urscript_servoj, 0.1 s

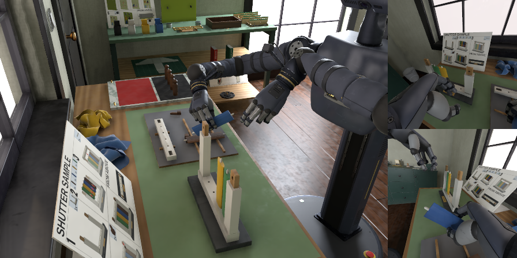R joints 23 64 -18 106 110 -63 -13, 466 -241 117, -19 52 -83, 76 61 20, 5, tips 16 40 122, 23 59 125, 7 61 125, -10 43 55, -22 42 51. L joints 103 17 -85 119 60 -97 136, 471 -52 239, 21 -42 -88, -90 -45 0, 27, tips 15 -26 124, 23 -68 126, 6 -68 126, -10 -40 66, -21 -40 59. Torso joints 581. Base. Camera 1043 583 718, -44 -73 -52, -86 52 0
servoj([0.3994, 1.1100, -0.3173, 1.8574, 1.9285, -1.0995, -0.2341]) # right
rq_move(242) # right
set_thumb([0.016, 0.040, 0.122]) # right
set_index([0.023, 0.059, 0.125]) # right
set_middle([0.007, 0.061, 0.125]) # right
set_ring([-0.010, 0.043, 0.055]) # right
set_little([-0.022, 0.042, 0.051]) # right
servoj([1.7927, 0.2902, -1.4897, 2.0843, 1.0426, -1.6860, 2.3763]) # left
rq_move(184) # left
set_thumb([0.015, -0.026, 0.124]) # left
set_index([0.023, -0.068, 0.126]) # left
set_middle([0.006, -0.068, 0.126]) # left
set_ring([-0.010, -0.040, 0.066]) # left
set_little([-0.021, -0.040, 0.059]) # left
set_torso([0.581])
set_base([0.000, 0.000, 0.0000])

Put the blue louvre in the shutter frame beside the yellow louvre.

servoj([0.4168, 1.0504, -0.3702, 1.9379, 1.8347, -0.9457, 0.0416]) # right
rq_move(255) # right
set_thumb([0.017, 0.052, 0.118]) # right
set_index([0.022, 0.054, 0.123]) # right
set_middle([0.006, 0.052, 0.121]) # right
set_ring([-0.010, 0.043, 0.056]) # right
set_little([-0.021, 0.041, 0.051]) # right
servoj([1.7918, 0.2913, -1.4899, 2.0848, 1.0421, -1.6846, 2.3756]) # left
rq_move(185) # left
